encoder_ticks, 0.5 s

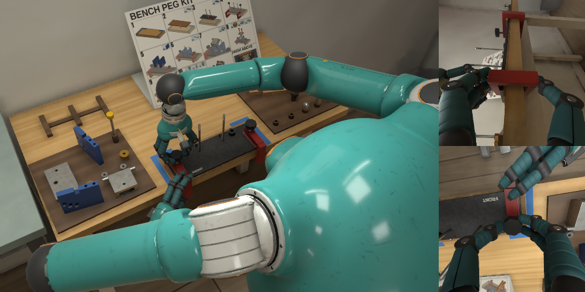R joints 90 9 -68 68 72 -91 -9, 457 114 63, 1 -1 -100, 11 99 -1, 24, tips 0 -22 145, 12 19 146, -12 21 147. L joints 50 60 -99 96 -117 -52 169, 398 123 -8, 53 -85 -1, -1 0 -100, 70, tips 0 46 145, 12 -42 147, -12 -41 147. Torso joints 462. Base. Camera -203 425 934, 54 -37 -75, -53 -85 3
3067,2150,1276,2821,2863,1016,1946,24,0,-22,145,12,19,146,-12,21,147,2617,2734,927,3137,718,1460,3968,70,0,46,145,12,-42,147,-12,-41,147,462,0,0,2048

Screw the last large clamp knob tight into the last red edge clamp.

3034,2131,1338,2819,2804,972,2652,10,0,-9,140,12,10,143,-12,10,144,2617,2736,928,3141,719,1460,3963,55,0,20,142,12,-26,145,-12,-25,145,461,0,0,2048
